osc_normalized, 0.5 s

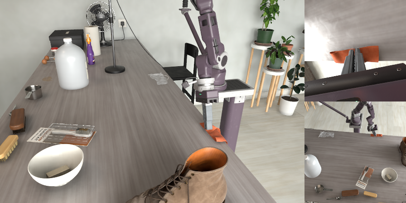R 246 254 17, 0 37 -93, 0 -93 -37, 3. Camera 631 966 510, -19 -88 -44, -98 22 0

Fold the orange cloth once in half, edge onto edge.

[0.270, -0.004, -0.001, 0.000, 0.000, 0.000, 0.90]
